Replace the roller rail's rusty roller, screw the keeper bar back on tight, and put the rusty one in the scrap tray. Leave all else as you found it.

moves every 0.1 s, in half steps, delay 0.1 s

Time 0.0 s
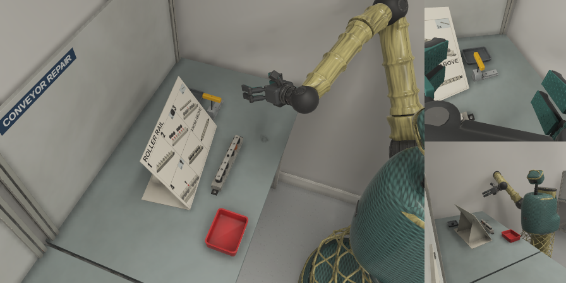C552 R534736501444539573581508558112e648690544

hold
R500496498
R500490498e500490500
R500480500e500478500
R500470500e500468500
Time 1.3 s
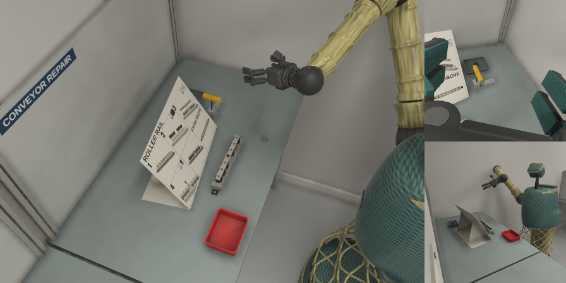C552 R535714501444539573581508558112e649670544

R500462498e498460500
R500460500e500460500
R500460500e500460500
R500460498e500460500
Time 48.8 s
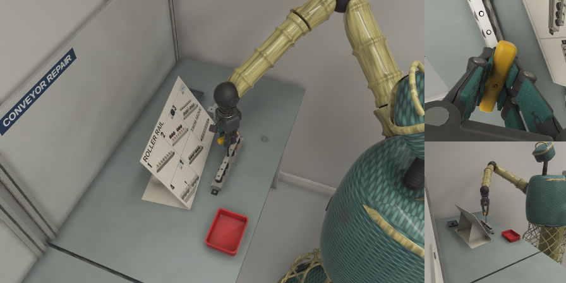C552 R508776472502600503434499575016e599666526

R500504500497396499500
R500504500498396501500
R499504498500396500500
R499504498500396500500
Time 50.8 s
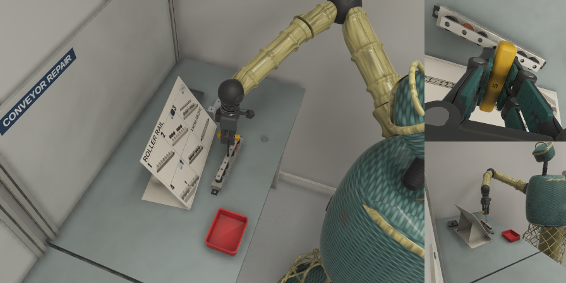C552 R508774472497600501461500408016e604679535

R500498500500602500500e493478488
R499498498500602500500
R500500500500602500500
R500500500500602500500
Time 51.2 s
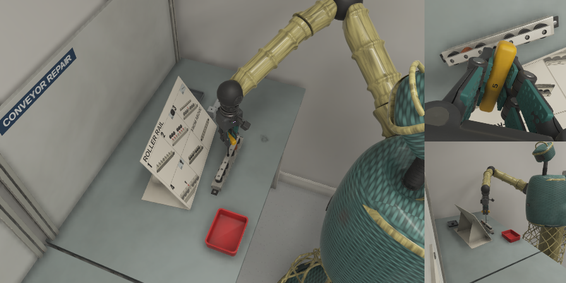C552 R508774472498600503412500453016e603675532

R499498498500602500500
R499498498500602500500
R500500500502602499500
R500500500502602499500
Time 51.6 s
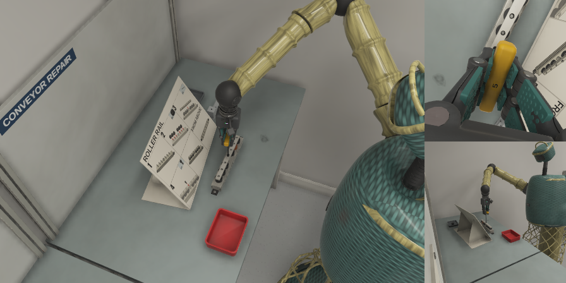C552 R508774472501600503408500539016e600666527

R498498501500602500500
R500498500500602500500
R500498500500600500500
R500498500500600500500
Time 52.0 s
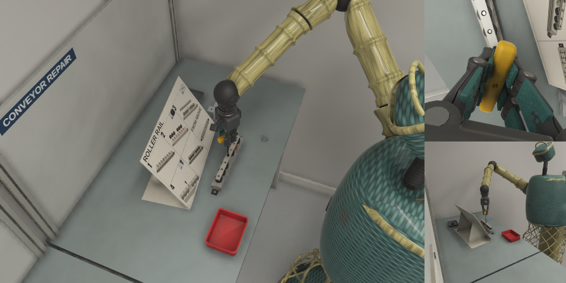C552 R508774472503600502462499592016e599659521

R502498499500602500500
R502498499502602499500
R499500498502602499500e490454457
R499500498500602500500
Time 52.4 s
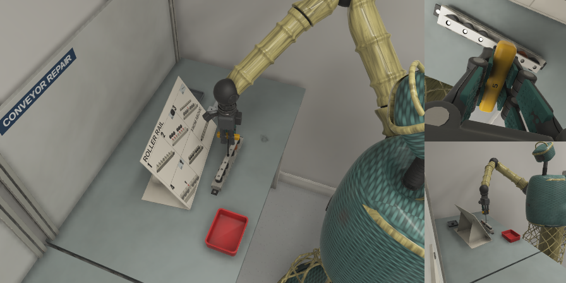C552 R508774472503600499538499592016e597650513

R499498498500602500500
R502498499500602500500e487450445
R502498499502602499500
R499498498502600499500
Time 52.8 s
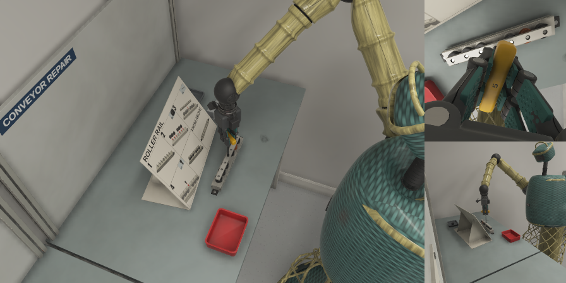C552 R508774472501600497593500538016e595639502

R499498498500596500500
R500498500500588500500
R501500502500560500500
R500502500500526500500
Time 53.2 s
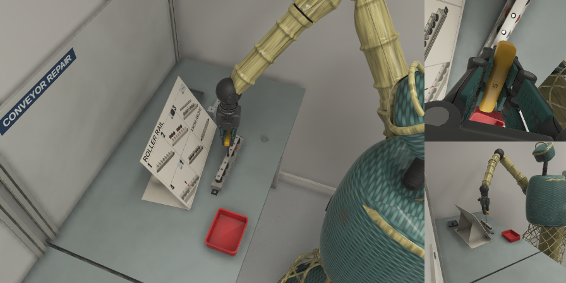C552 R508774472499600497595500470016e592632490

hold
R500504500
R499506498
R499510498
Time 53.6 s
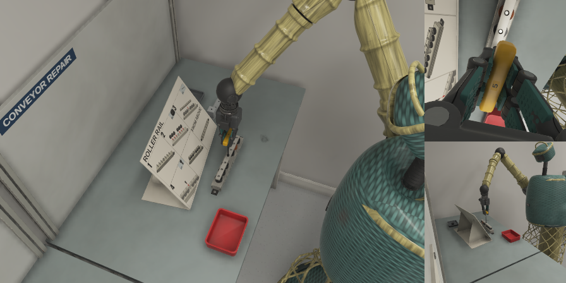C552 R508775472499600497594500465016e591632489

R500508500
hold
hold
R500502500500476500500
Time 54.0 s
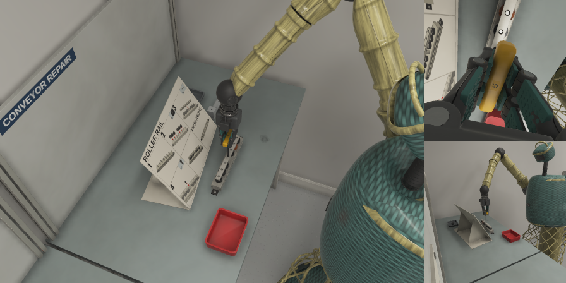C552 R508776472499600497594500465016e590632489

R499502498500446500500
R500502500500422500500e515534554
R500502500498404501500
R500502500497396499500
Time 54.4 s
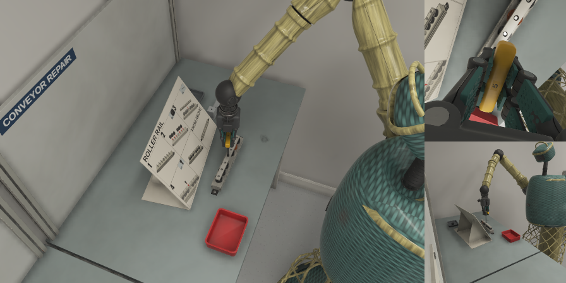C552 R508776472501600498600499509016e593638500

R501502502497394499500
R500502500496396501500e517554560
R500502500498396501500
R500502500498394501500
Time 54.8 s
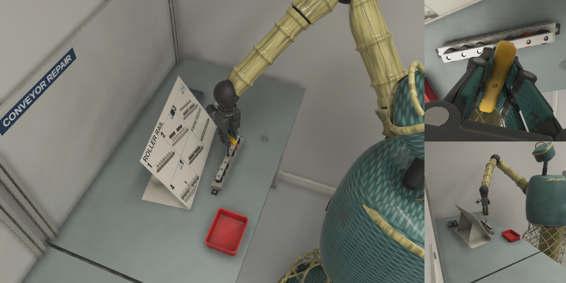C552 R508776472503600499570499571016e595647510

R500502500497394499500
R500502500498396501500
R502502499498396501500
R499502498498394501500
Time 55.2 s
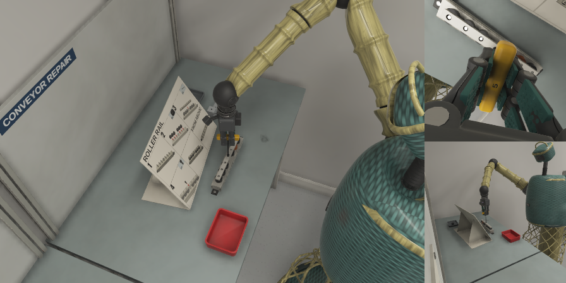C552 R508775472503600501488499599016e598659521

R499502498499396498500
R500502500500396500500
R502502499498396501500
R500502500498396501500
